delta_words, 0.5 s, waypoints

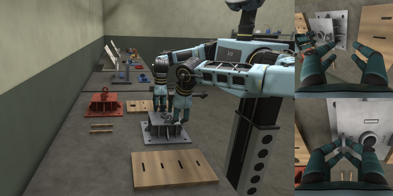R 73 391 897, 0 100 -1, 13 -1 -99, 7, tips 19 -12 130, 19 11 131, -19 9 130, -19 -8 130. L 122 318 668, -5 90 43, 12 44 -89, 40, tips 19 28 131, 19 -28 131, -19 -28 131, -19 28 132. Base. Camera 498, 1 35 94, 100 -3 0

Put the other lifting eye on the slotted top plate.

R right 1 up 62 away 17 open 26t500488501i500514500m500514501r500485501 L right 0 close 1i500500500m500500500r500500500 B500500500
